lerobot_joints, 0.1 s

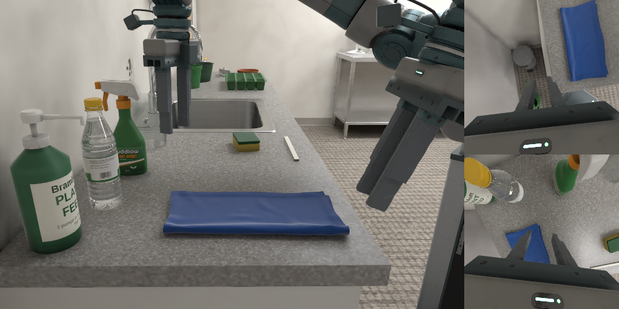R joints -31 126 18 101 -62 67 -89, 553 -490 153, 3 0 -100, -94 -35 -3, 55. L joints 97 17 -86 111 -96 80 -131, 556 -70 147, 24 -25 -94, -73 -68 0, 30. Torso joints 706. Camera 978 90 354, -67 -66 -35, -70 71 0
{"right_j1.pos": -30.7, "right_j2.pos": 126.3, "right_j3.pos": 18.5, "right_j4.pos": 101.1, "right_j5.pos": -62.0, "right_j6.pos": 67.0, "right_j7.pos": -89.0, "right_grip.pos": 43, "left_j1.pos": 97.3, "left_j2.pos": 17.1, "left_j3.pos": -85.6, "left_j4.pos": 111.2, "left_j5.pos": -96.4, "left_j6.pos": 79.8, "left_j7.pos": -131.3, "left_grip.pos": 24, "t1.pos": 705.6}

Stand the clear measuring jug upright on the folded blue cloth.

{"right_j1.pos": -19.7, "right_j2.pos": 120.8, "right_j3.pos": 10.2, "right_j4.pos": 102.9, "right_j5.pos": -64.7, "right_j6.pos": 71.4, "right_j7.pos": -82.2, "right_grip.pos": 43, "left_j1.pos": 97.8, "left_j2.pos": 19.8, "left_j3.pos": -84.8, "left_j4.pos": 108.9, "left_j5.pos": -94.6, "left_j6.pos": 80.1, "left_j7.pos": -136.4, "left_grip.pos": 24, "t1.pos": 705.5}
